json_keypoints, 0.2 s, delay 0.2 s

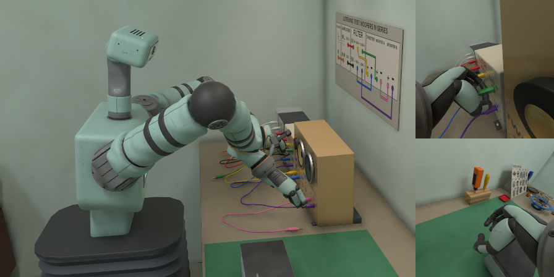R 491 -177 996, 39 25 -89, 45 -89 -6, 12, tips 14 23 90, 14 56 92, 5 37 62. L 577 412 902, 60 15 -78, 3 -99 -16, 0, tips 12 -30 89, 16 -48 92, 6 -37 53. Base. Camera 288 -1239 1562, -1 94 -33, 100 -2 -9
{"right": {"points": [444.8, -207.3, 1102.6, 484.0, -163.3, 996.9, 498.2, -191.5, 995.1], "thumb": [14.2, 22.5, 90.1], "index": [14.4, 56.5, 91.8], "middle": [5.4, 36.9, 62.0]}, "left": {"points": [504.7, 394.3, 996.3, 577.2, 402.2, 900.4, 576.5, 422.3, 903.7], "thumb": [11.6, -29.6, 89.2], "index": [15.5, -47.7, 91.6], "middle": [5.6, -37.4, 52.7]}, "base": [0.0, 0.0, 0.000]}

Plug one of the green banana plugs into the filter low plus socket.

{"right": {"points": [447.4, -208.1, 1101.3, 486.4, -163.8, 995.7, 500.7, -192.1, 993.8], "thumb": [14.2, 22.3, 90.1], "index": [14.3, 56.6, 91.8], "middle": [5.4, 37.0, 62.2]}, "left": {"points": [502.7, 393.3, 999.0, 575.5, 400.5, 903.2, 575.0, 422.5, 907.1], "thumb": [11.6, -28.5, 89.2], "index": [15.6, -48.7, 91.6], "middle": [5.6, -37.5, 52.6]}, "base": [0.4, 0.0, -0.001]}
